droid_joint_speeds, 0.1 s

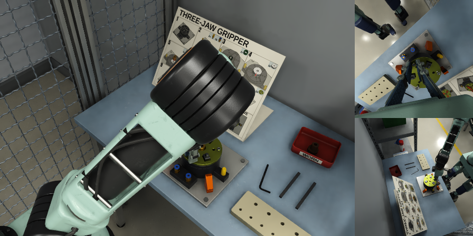R joints 49 36 65 125 -46 48 -111, 412 28 106, 0 0 -100, 41 91 0, 16. Torso joints 405. Base. Camera -28 -317 867, 50 45 -74, 67 -74 1

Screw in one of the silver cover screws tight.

[-0.04, -0.02, -0.05, 0.00, 0.03, -0.03, 0.14, 1.00, 0.000, 0.000, 0.000, 0.00]
